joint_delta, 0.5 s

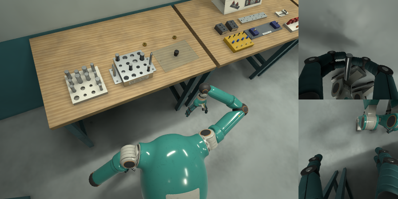R joints 90 90 -20 130 125 -114 -16, 371 -273 647, -35 1 -94, 2 100 0, 126, tips 0 -75 146, 12 74 147, -12 74 147. L joints 18 50 -45 100 -158 45 11, 140 263 90, -11 -14 -98, 76 -65 1, 11, tips 0 15 128, 12 -12 130, -12 -13 130. Torso joints 87. Base. Camera -9 237 1771, 42 -15 -89, -17 -98 8

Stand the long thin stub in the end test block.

R501500500500501499500500i500500500m500500500 L492520499537496514519489t500493496i500506497m500507497
